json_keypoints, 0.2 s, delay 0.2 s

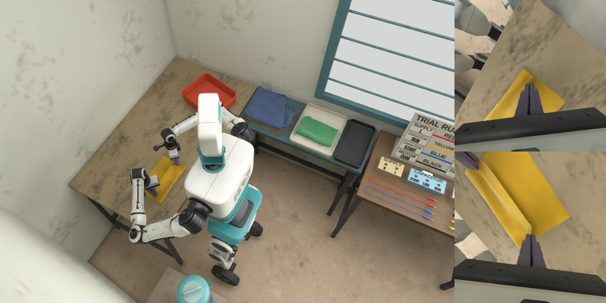R 427 -126 841, -7 7 -100, 69 -72 -10, 2. L 432 100 841, -8 -7 -99, 72 69 -10, 2. Base. Camera -357 589 2596, 27 -45 -85, -89 -46 -4
{"right": {"points": [434.7, -134.4, 960.5, 419.0, -118.0, 842.2, 434.4, -134.0, 840.0]}, "left": {"points": [441.4, 108.3, 960.6, 440.1, 107.7, 840.1, 424.4, 92.7, 842.4]}, "base": [0.0, 0.0, 0.000]}

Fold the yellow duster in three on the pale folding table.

{"right": {"points": [447.9, -151.9, 952.7, 416.8, -119.8, 840.9, 430.1, -133.6, 835.0]}, "left": {"points": [454.2, 128.5, 952.6, 435.6, 110.6, 835.0, 421.8, 97.4, 840.9]}}
